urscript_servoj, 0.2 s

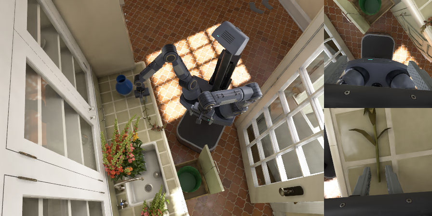R joints 14 9 -37 110 9 49 -99, 318 -455 990, 18 17 -97, 66 -75 -1, 26. L joints -48 24 -6 58 -13 111 40, 377 24 1322, 0 0 -100, 0 -100 0, 110. Torso joints 556. Camera 869 100 2443, -35 -25 -90, -50 87 -4
servoj([0.2427, 0.1553, -0.6532, 1.9139, 0.1603, 0.8555, -1.7203]) # right
rq_move(195) # right
servoj([-0.8445, 0.4199, -0.0992, 1.0126, -0.2292, 1.9447, 0.6909]) # left
rq_move(0) # left
set_torso([0.556])

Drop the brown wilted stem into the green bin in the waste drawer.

servoj([0.2610, 0.1845, -0.6455, 1.9334, 0.1982, 0.8065, -1.7485]) # right
servoj([-0.8454, 0.4186, -0.0991, 1.0141, -0.2292, 1.9449, 0.6919]) # left
